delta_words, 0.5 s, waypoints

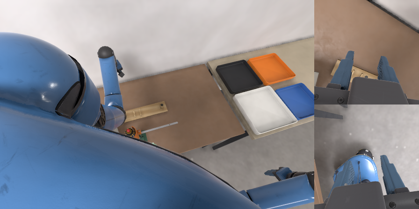R 552 742 -20, 9 99 5, 48 0 -88, 50. L -261 718 571, -3 99 16, 83 -7 56, 45. Base. Camera 1746, 0 89 45, 100 0 0

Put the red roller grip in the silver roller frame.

R right 0 L left 189 down 42 near 64 tipnear 4 ccw 34 tipright 3 B500500500
